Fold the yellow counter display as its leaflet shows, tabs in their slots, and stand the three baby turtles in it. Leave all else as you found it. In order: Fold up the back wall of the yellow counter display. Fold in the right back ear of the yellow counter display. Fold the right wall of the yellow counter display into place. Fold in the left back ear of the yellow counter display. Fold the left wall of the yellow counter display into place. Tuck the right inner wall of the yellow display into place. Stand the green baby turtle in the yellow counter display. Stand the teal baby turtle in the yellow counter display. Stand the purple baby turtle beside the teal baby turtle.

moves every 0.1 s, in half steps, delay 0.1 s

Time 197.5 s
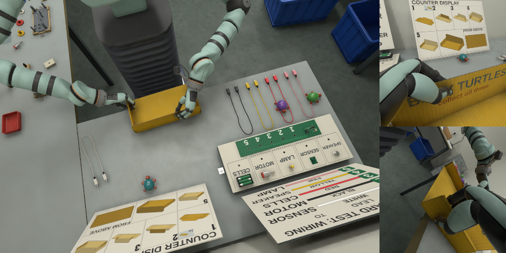C570 R422708346528594482594478528000t512535602i517546604m501548603e332626355 L475694332434571474472509595000t516463603i517455605m506456604e535661429

B506508500
R502498501m504485491 L502500501 B514519500
R509498498500500500500 B523530500
B528536500
B529537500
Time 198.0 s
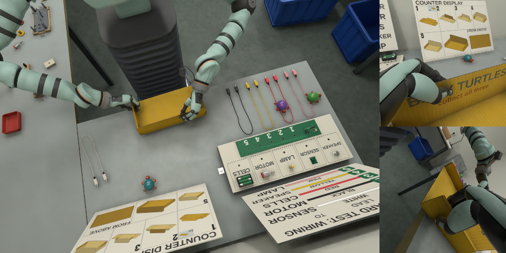C570 R430708343529594481593477528000t512534602i517546604m503548603e341627351 L482694329435571474472509595000t515463603i517455605m506456604e544660426

Rt503527485m500485490 B525532500
B517521500
B507509500
hold
hold
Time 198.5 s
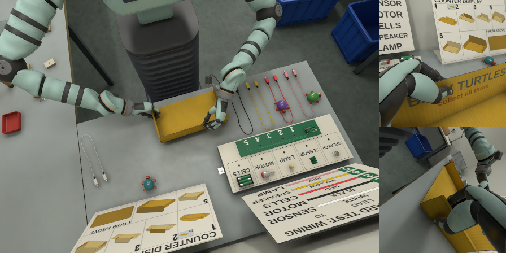C570 R448708336527594482594478528000t512534602i517546604m504548603e357627345 L502694321434570474472509595000t516463603i517455605m506456604e561661419

L498500501
hold
Rm501485489
hold
hold
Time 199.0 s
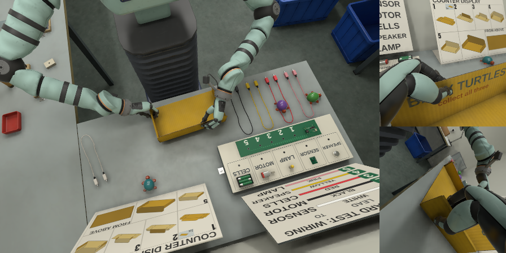C570 R447708336528594482593478528000t512534602i517546603m503547603e357627345 L500694321434570474472509595000t516463603i517455605m506456604e560660419

hold
R502496507499498504500t502520491i500486493m502489493 L499496502t502474485i499520490m498509495
R504494507497496510500t501506498i500496498m501496498 L499494502t500492497i500506498m499503499
R503492505495496511500t500499500i501500500m499501500 L500486500t500501500i500499500m500499500
R501492502495498509500t500499500i501501500m498502500 L501474502t500501500i500499500m501499500
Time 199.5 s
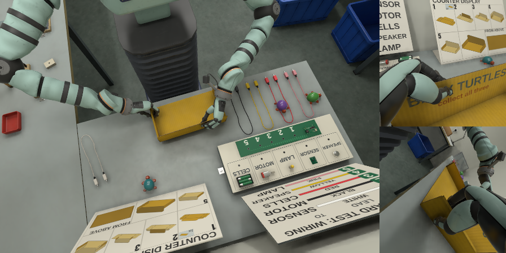C570 R447708337525595481594481530001t512533603i516546603m504547602e362621340 L500694322434571474472509595000t515464603i517455605m506456604e561660419

R501492502497500510500t500499500i500502500m499502500 L501454504t500501499i500498499m501498499
R499492504497500510500t500498500i500502500m500502500 L501438504t500501499i500498499m501498499
R498486501t500492500i500506500m500507501 L507432504t500506500i500494500m501493500
R498478501t500484501i501515501m500513502 L518436509498498499500t498514501i500488501m500488501
R499466502t501481501i501519501m500518502 L546454520498492501500t498518501i500484501m498485501
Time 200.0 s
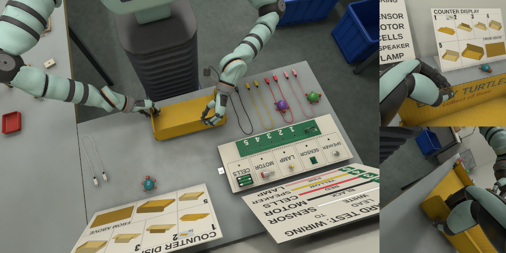C570 R447706337518596478595489531010t512529603i517551604m503552603e374608333 L501681322434571474472509595004t515468603i518451605m507451604e564656418

R499456502501500496500t501480501i501520501m501520501 L576478532497488503500t498519501i500483500m499484501
R501448502504500493500t501485501m501515501 L593490539497486503500t499519501i500482500m499484501
R499442502505500489500i500507500m501508500 L595496540497486503500t499514500m498486500
R498422499503502490500i500503500 L595500538497486503500
R497408497502506494500t500498500 L593500537495484503500e527460564
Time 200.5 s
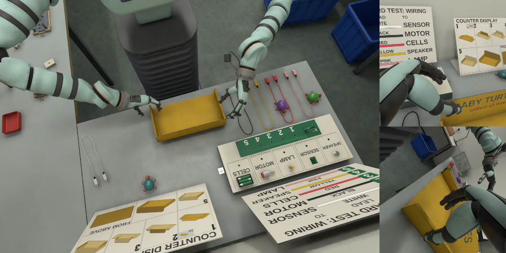C570 R447694337523595481594484530059t513504605i518575605m503576605e365603336 L522675329436568465461510591055t513495605i518426606m505427606e574648432

R499432487507516490500 L593500537495484503500e522458560
R499464475511524484500 L595500538497486503500e517458557
R496486470511528482500 L593498537498486501500e514458552
R496496472512530481500 L591498539496484501500i500499500e511458547
R496498472510530480500 L593498537495484503500e509458540
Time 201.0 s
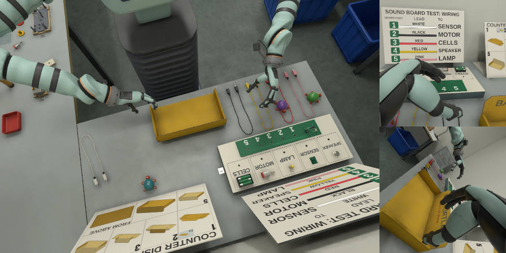C570 R447679331530594482595472513062t513502605i518577606m504577605e355599343 L549675339440565454448512585061t512498604i518424606m504423605e580636449

R496496470510532480500 L593498537497486503500
R498498472512532481500 L593498537497486503500
R498498472512530481500e486530513 L593500537497484503500
R496498472509530482500e491526510 L593506537496484501500
R496498472509530482500e493526509 L591512537496484501500
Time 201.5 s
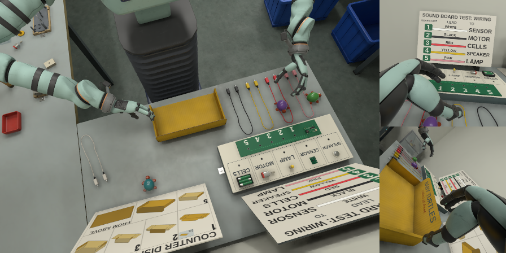C570 R446679323542589483588456481062t513502605i518577606m504577605e349610347 L575675349445562444436513576062t512498604i518423606m504423605e583623458

R498498472512530481500e496526507 L590524536498486501500
R498496472510530480500 L586538535498486501500
R496496472509530482500 L579550531498486501500
R496498472511530482500 L575558530498488501500
R498498472511530482500 L571562529498488501500
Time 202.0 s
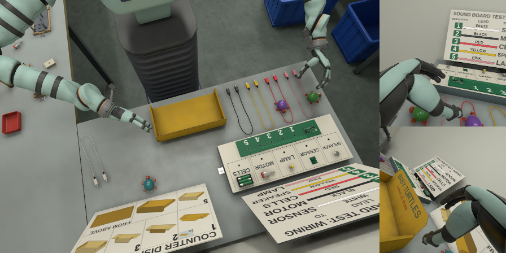C570 R446679314551583478569445453062t513502605i518577606m504577605e347616350 L600684358452559435427514567062t512498604i518423606m504423605e584621458

R498498472509530482500 L563562526498488501500
R496498472509532482500 L537538515
R496496472510532480500e509522498
R496496472512530481500 L498500501
R498496472511530482500
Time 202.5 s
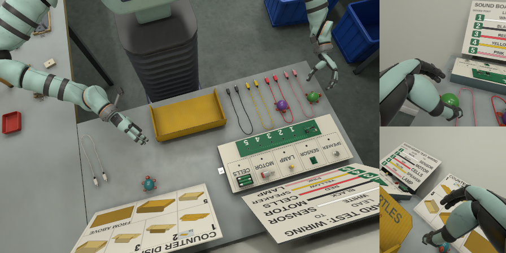C570 R446678306558576471542442430062t513502605i518577606m504577605e348623350 L614696363456557431422514561062t512498604i518423606m504423605e582629452

R497498474511530482500
R498498472509530482500
R498496472509530482500e511546512
R498496472511530482500e510554517
R496500472511532482500e514554516
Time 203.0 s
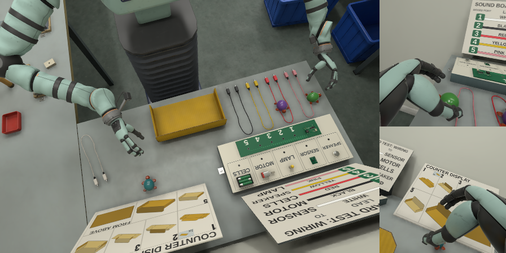C570 R446678297561569462510446417062t513502605i518577606m504577605e351631351 L614696363456557431422514561062t512498604i518423606m504423605e582630453

R497502474509532482500e520556516
R498508472509530482500e526558520
R498514472510530480500e531564523
R499522473510530480500e539572530
R498528472511530482500e547574532 L498496501
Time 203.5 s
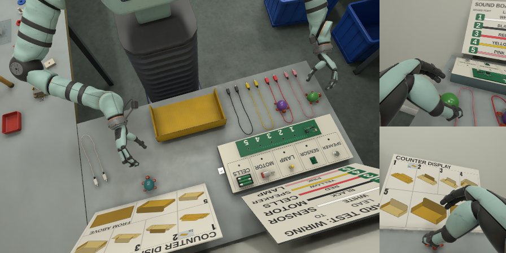C570 R445680289561563452476457413062t513502605i518577606m504577605e357647356 L614696363456557431422514561062t512498604i518423606m504423605e582630453

R498532472511532482500e553568532
R498534472509532482500e560562532
R499534473509530482500e565554529
R499534473511530482500e569548526
R499534473511532482500e573542523
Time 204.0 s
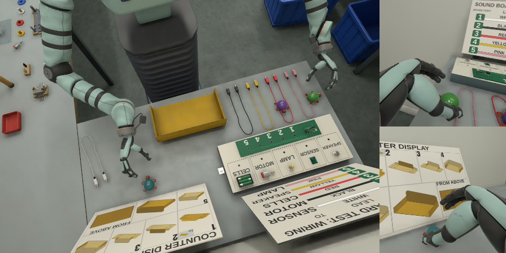C570 R445690280556559442446473420062t513502605i518577606m504577605e371664365 L614696363456557431422514561062t512498604i518423606m504423605e582630453

R499530475509530484500e573534521
R500518485505518491500e548520514
Re519506506
hold
hold
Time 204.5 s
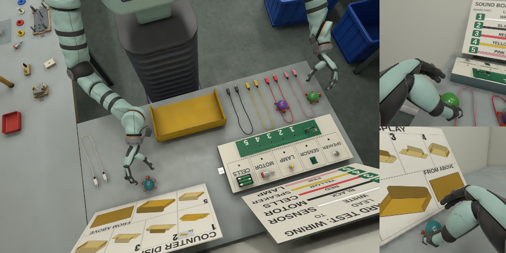C570 R445697275550558436429486432062t513502605i518577606m504577605e385671369 L614696362456557431422514561062t512498604i518423606m504423605e582630453

hold
hold
R499496498
R497496497
hold
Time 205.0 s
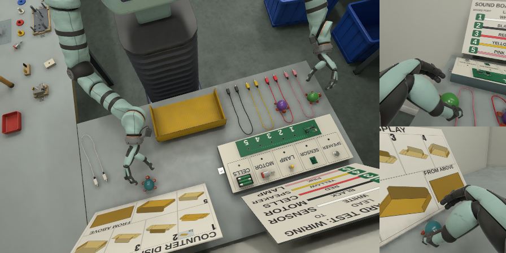C570 R445696274550558435429485432062t513502605i518577606m504577605e385671369 L614696363456557431422514561062t512498604i518423606m504423605e582630453

R498496501
hold
hold
R501516490 L501516488
R504536478 L503534474
R505540474e537502494 L503538468500498500500
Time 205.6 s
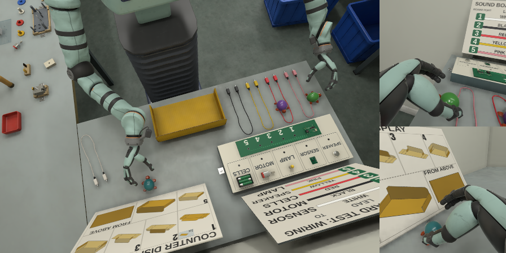C570 R445698273550557435429485432062t513502605i518577606m504577605e386671368 L614698362456557431422514561062t512498604i518423606m504423605e582631451

R504536478e539504501 L502536471
R502528484e535502500 L498528479
R501520488e526498495 L496520486
R500510494 L496508493
R498502499 L496500499
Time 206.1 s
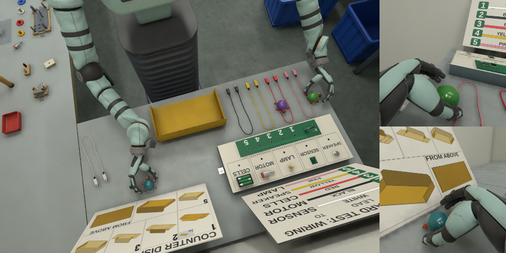C570 R446708267550557435429485431062t513502605i518577606m504577605e394671367 L615708354456557430422514561062t512498604i518423606m504423605e579641441

hold
hold
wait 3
L497494503
hold
hold
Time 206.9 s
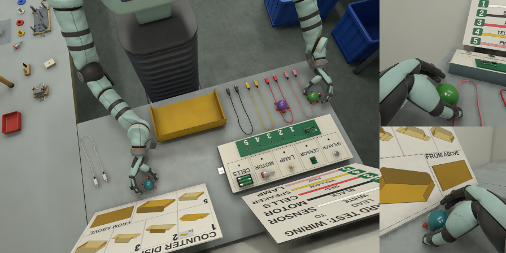C570 R446708267550558435429485432062t513502605i518577606m504577605e395671367 L614708354457557430422514560062t512498604i518423606m504423605e579641441

hold
Rt500505500i500496500m500495500 Lt500495500i500503500m500505500
hold
Ri500496500m500495500 Lt500495500i500503500m500505500
Rt500504500i500496500m500495500 Lt500495500i500503500m500505500
Rt500504500i500496500m500495500 Lt500495500i500504500m500505500
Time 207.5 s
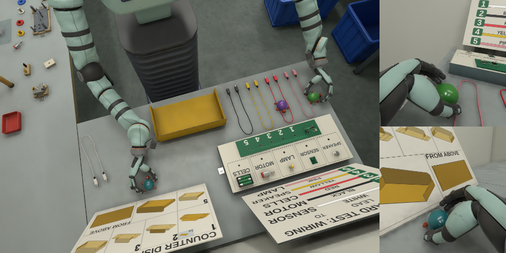C570 R446708267550558435429485432053t513506605i518572606m504572605e395671367 L614708354457557430422514560053t513493604i518426606m504428605e579641441

Rt500504500i500496500m500495500 Lt500495500m500505500
Rt500504500i500495500m500495500 Lt500496500i500504500m500505500
Rt500504500i500495500m500495500 Lt500496500i500504500m500505500
Rt500504500i500495500m500495500 Lt500496500i500504500m499500500
R498496501t500504500i500494500m500495500 L498494501t500501500i500505500
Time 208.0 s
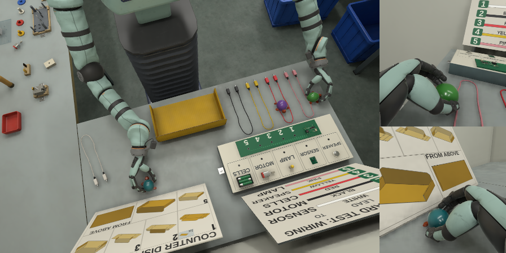C570 R446708267550558435429485432040t513512605i518565606m504564605e395671367 L614708354457557430422514560041t513487605i518432606m504435606e579641441

Rt499504500i500494500m499500500 Li500505500
Rt499504500i500494500m500501500 Li500506500
R498492499t500502500i500498500m500499500 L498492501i500506500
R498486501t500507499i500495499m500496500 L498486501i500506500
R498476501t501508498m500496499 L498474501i500507500
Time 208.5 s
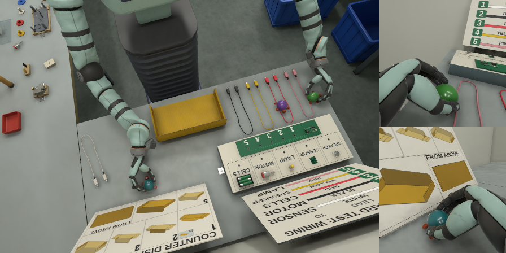C570 R446707267550558435429485432034t513514605i518560606m503562605e395671367 L614707354457557430422514560039t513488604i518441606m503434605e579640441

R498462501t501507499 L498460501i500507500
R498448501t501507499 L498448501i500507500
R498438501501500498500t501508499i499495499m500497499 L498438501i500507500
R498448501 L498444501i500507500
R498474501t500511498i500493498m500495499 Li500507500
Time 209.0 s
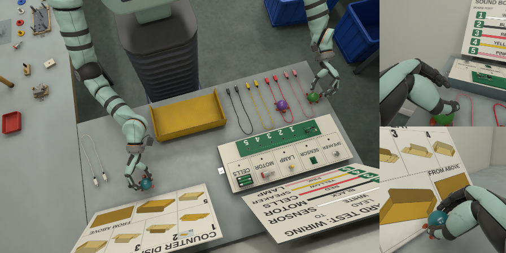C570 R446695267550558436428486432032t513516604i518559605m503561605e393671367 L615695354457558430421514560033t513488604i518451606m503433605e582632446

Rt500512498i500492498 L498490501t500497500i500504499m501501500
R500496500m501494499 Lt500491499i500505497m501504499
Rt501513498 Lt500494500i500503499m500505500
Lt500494500i500501500m500505500
L496496501t500496500m500505500
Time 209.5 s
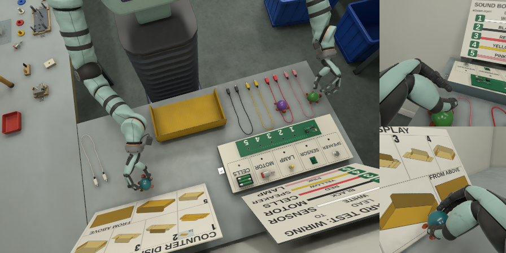C570 R446694267550558436429486431030t513516604i518558605m504560605e392671367 L614694354457557430422514560022t513482604i518458605m504437605e583630448

Lt500495500m500505500
Rt501514497m500494498 Lt500495500m500505500
Ri499492498 Lt500495500m500505500
Lt500495500m500505500
Lt500496500m500505500
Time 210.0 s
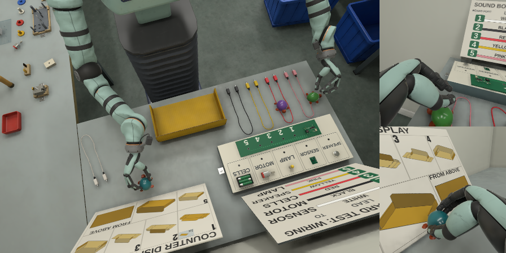C570 R446694267550558436429486431030t513516604i518558605m503560605e392671367 L614694354457557430422514560011t513475604i518459605m504445605e583630448

Lt500496500m500505500
Lt499496500m500505500
Lt499496500m500505500
R497494503 L498496501500502500500t500501500i500495500m500499500
R494466515e486500504 L487496501501508498500t500507500i500485501m500492500
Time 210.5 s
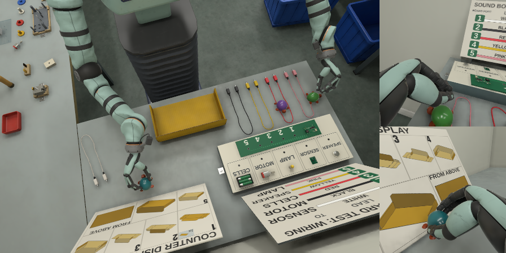C570 R446694267550557436429486431030t513516604i518558605m503560605e392671367 L614694354457557431422514561001t513469604i518458605m504453605e583630448

R491436531e478506512 L477496502503516497500t500513500i500481500m500486500
R488430551500498500500e476512526 L470496502503522497500t500516500i500480499m500484500
R485438566e474518538 L470496502502522499500t500518500i500480499m500483500
R485456583500496500500 L470498502502522499500t500517500i500482500m500484500
R485474596500492500500 L470498502503522497500
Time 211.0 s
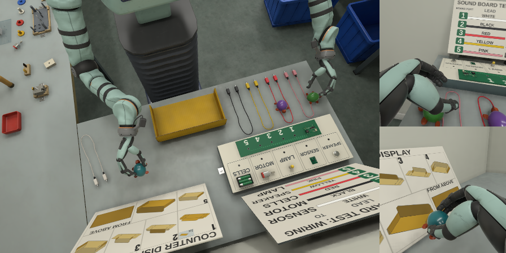C570 R444680277551558436429486431030t513516604i518558605m503560605e387673373 L609694354448559439432514572039t513486605i518435606m504434605e584627445

R487486602498490499500e461520570 L470496502503522497500
R487492604498490499500e459514571 L468498501503522497500
R485494604500492500500e462510574 L469498499503522497500
R487494604500492500500e464506575 L471496500503522497500
R487494604500490500500e461502576 L471498500502522499500
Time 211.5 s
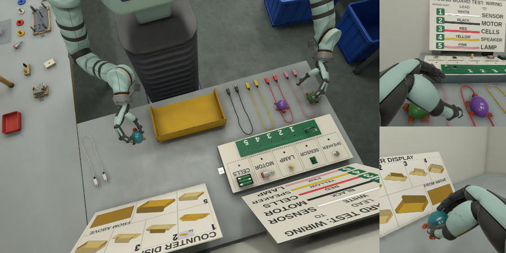C570 R441676308556557440435486425030t513516604i518558605m503560605e377679393 L600695355438563454450514586062t512498605i518423606m504424605e584626441

R486494600500490500500e460496574 L471498500502520499500
R490496564e474494547 L481496501502512499500
R495498524
L498498499500502500500
L498498499
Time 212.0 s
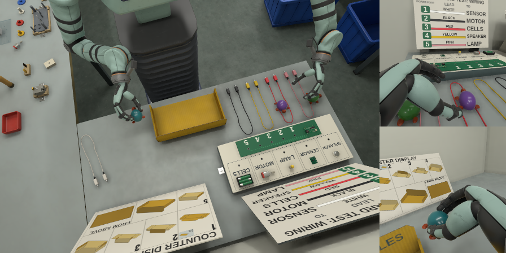C570 R439675325559557443439485422030t513516604i518558605m503560605e369678408 L595695355433564462461513591062t512498605i518423606m504424605e585625439

hold
hold
hold
hold
R497498503
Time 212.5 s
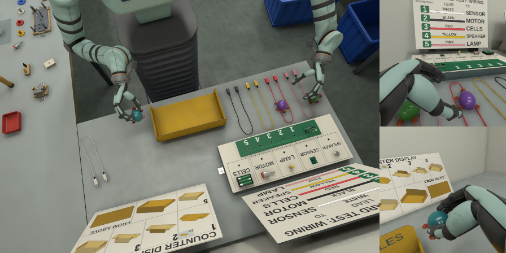C570 R439675325559557443439485422030t513516604i518558605m503560605e369678408 L595695355433564463461513591062t512498605i518423606m504424605e585625438

hold
hold
B500501500
B501509500
R498498501 B502523499
B502537498
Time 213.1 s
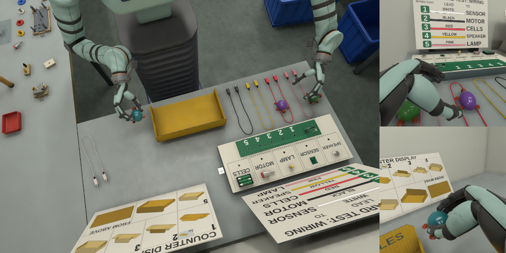C570 R440675325559557444439486422030t513516604i518558605m503560605e371678408 L596694355433564463461513591062t512498605i518423606m504424605e586625439

B503545498
B503544499
B502535499
B501519499
hold
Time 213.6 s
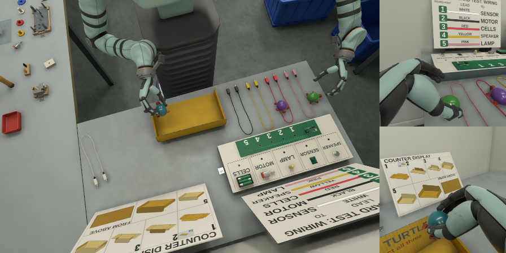C570 R463675330558558443439485422030t513516604i518558605m503560605e391678413 L619696359432563463462513592062t513498605i518423606m504424605e607625442

hold
hold
hold
hold
hold
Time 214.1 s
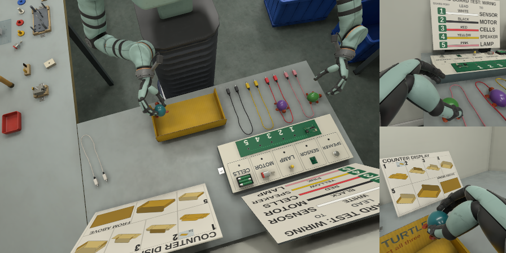C570 R461676330559557443439486422030t513516604i518558605m503560605e392678413 L617694359433564463462513592062t513498605i518423606m504424605e608625442

hold
hold
hold
R498502501 L496498501
R510530501 L495514496
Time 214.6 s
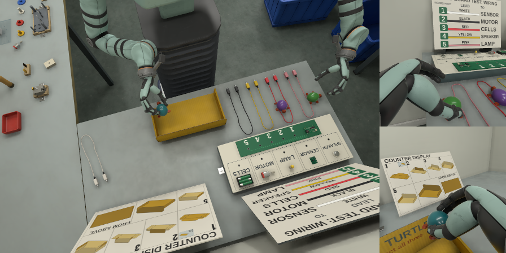C570 R462675330559557443439486422030t513516604i518558605m503560605e392678413 L618695359433564463462513592062t513498605i518423606m504424605e608625443

R519560497500502500500 L493530490
R520572495e510504501 L489534487
R518572497501502498500e511504497 L487532488501498498500
R516572496e517506499 L486528490
R515570498500502500500e521506498 L488524490
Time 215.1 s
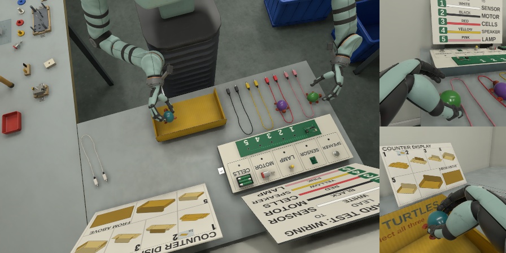C570 R467691329558557442438486423030t513516604i518557605m503560605e395679414 L616703356433564463462513591062t513498605i518423606m504424605e606632439

R513556499e518504497 L490518491
R506542500e512502495 L491514493
R502532501e505502497 L493508496
R498522501e502502499
R497510503e502500499
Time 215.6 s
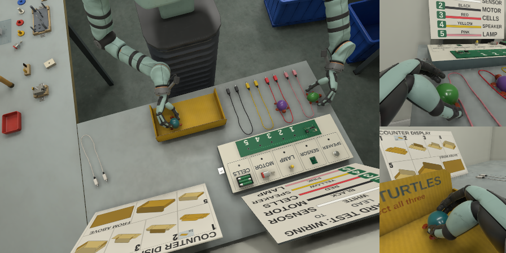C570 R470706328558557441437485424030t513516604i518557605m503560605e399680413 L614709354433565463461513591062t513498605i518423606m504424605e604637436

hold
hold
Ri499493499m500493498
hold
hold
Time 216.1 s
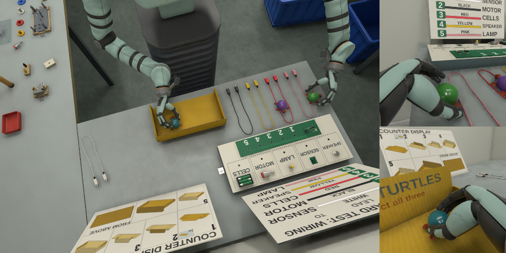C570 R470707328558557441437485424030t513516604i518558605m504560605e399680413 L614709354433565463461513591062t513498605i518423606m504424605e604637436

Rt500507499i500496499m500496499 Lt500495500i500503500m500505500
Rt500499500i500500499m500499500
R496502499i500501500m500501500 Lt500495500m500505500
Rt500499500i499502500m500502500 Lt500496500i500503500m500505500
Rt500499500i499502500m500503500 Lt500496500m500505500
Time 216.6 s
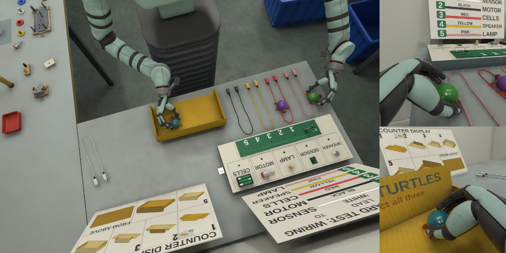C570 R470708328558557442437485424034t514514605i519559605m504561605e399680413 L614709354433565463461513591053t513493605i518426606m504429605e604637436

R498498501t500498500i500503500m500503500 Lt500496500m500505500
Rt499492500i500511500m500508500 Lt500496500i500503500m500505500
Rt499486500i500518500m500512500 Lt500496500m500505500
Rt499491500i499513500 Lt500496500i500503500m500505500
Ri500505500 Lt500496500i500503500m500505500
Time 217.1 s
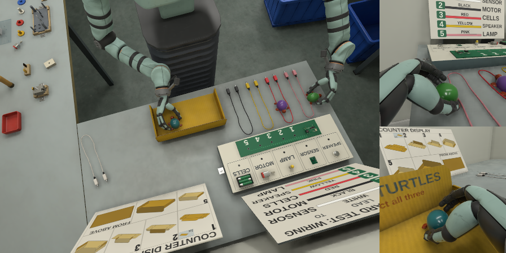C570 R470708328558557442437486424057t513504605i518574606m504572605e399680413 L614709354433565463461513591041t513487605i517430606m504437605e604637436

Lt500496500i500504500m500505500
Rt500501500i500499500 Lt500501500i500505500m500501500
Li500506500
Li500506499
R495486509 L498494501i500507500
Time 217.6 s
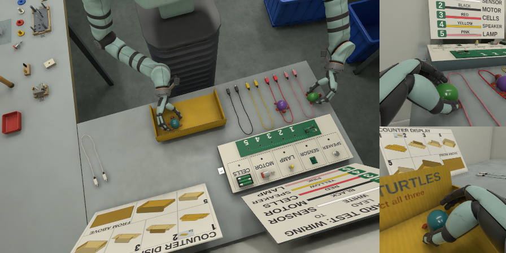C570 R470708328558557442437486424060t513503605i518576606m504575605e399680413 L614708354433565463461513591037t513487605i517437606m504439606e604637436

R490466520 Li500506500
R486450529 Li500505500
R485442531e483494524 L498494501498500499500t500497499i500502499m500502499
R487432523e487496515 Lt500492499i500503499m500503499
R490420514501502498500e500500508 Lt501491499i500503499
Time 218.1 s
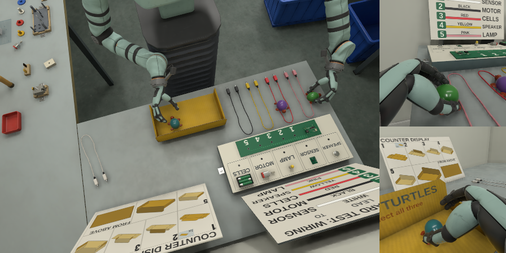C570 R467696334557558442437486424060t513503605i518576606m504575605e395679418 L614708354433564462461514591034t513488604i517443605m504440605e604636436

R482416497502504499500e506502500 L500494500i500504499
R465422478507508498500e509502490 L500488500t501491499i500506499m500503499
R448434463509512496500e511504484 L498480501t501490499
R434450454511514497500e510504478 L498470501m500504499
R427460450514516496500e511504474 L498460501t501489498i500507498
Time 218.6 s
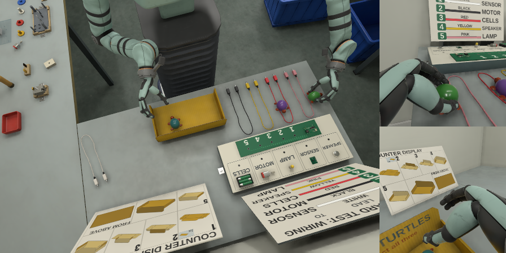C570 R458677329555560442432492427060t513503605i518576606m504575605e397679418 L614705354434565462461514591032t513486604i518443605m504440605e605635437

R425464448514518496500e517504467 L498450501t501488498i500508498m500505499
R442472461511514497500e516504471 L497444503t501487498i499509498
R472484482504508499500 L497442503t501485498m500505499
L498454501
R498498501 L499476502
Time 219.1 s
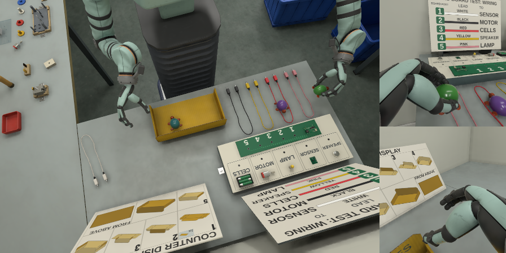C570 R444670320550564442424500435060t513503605i518576606m504575605e399680411 L614692354434565462461514591031t513486605i517443606m504441605e608624442

Li500509497
hold
hold
hold
L494458500
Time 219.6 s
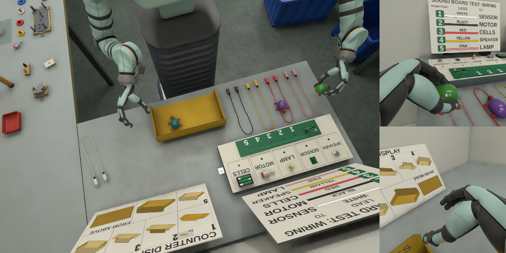C570 R444670320550564442424500435060t513503605i518576606m504575605e399680411 L614691354434564462461514591031t513486605i518444605m503441605e609623442

L484426500500498500500
L453432497500492500500
L423454493500486500500
L403476490499482502500
L393492489499480502500
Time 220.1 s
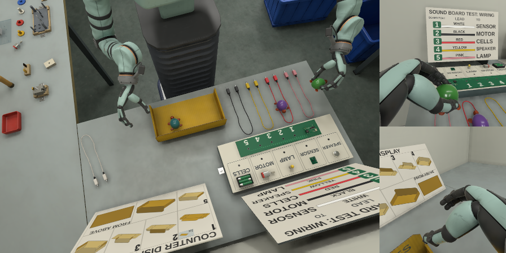C570 R444670320550564442424500435060t513503605i518576606m504575605e399680411 L602678352437565457454514588031t513485605i518444605m503441605e610612449

L391498488500482500500
L394496491500482500500
L399494490498480499500e443636534
L399494490498478499500e432632512
L396496487500480500500e421626494
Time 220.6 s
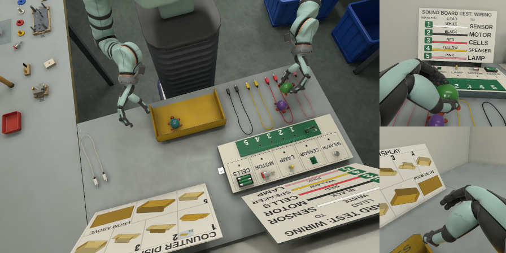C570 R444670320550564442424500435060t513503605i518576606m504575605e399680411 L573678349446564446438513578030t513485605i518444605m503441605e601639461

L396496487501480498500e410618481
L394496487499480498500e398606471
L394498487498480499500e387596466
L393498489500480500500e377582464
L393498489500480500500e373566464
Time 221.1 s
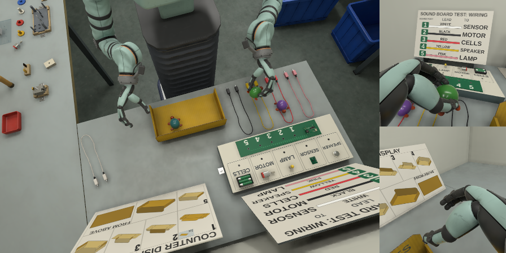C570 R444670320550564442424500435060t513503605i518576606m504575605e400680411 L545678345458564436424514564030t513485605i518444605m503441605e575670456

L394496487500480500500t500486497i500508498m500506498e371550464
L394496487500480500500e387532460
L394498487500482500500e418516452
L397500488500482500500e425508450
L402510487500482500500e415502462
